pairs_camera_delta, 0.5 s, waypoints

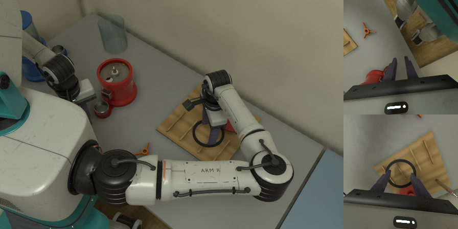R 126 58 1065, 0 56 83, -21 -81 55, 71. L -287 28 1019, 1 56 83, -87 41 -27, 28. Base. Camera 996, 0 -56 -83

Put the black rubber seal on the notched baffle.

R: position x=-89 y=-84 z=-15 rotation rx=-0.2 ry=-0.1 rz=+0.0 grip=+8 | L: position x=+73 y=+31 z=+9 rotation rx=-0.2 ry=-16.6 rz=-25.0 | base forward=+0 left=+0 turn_left=+0.0
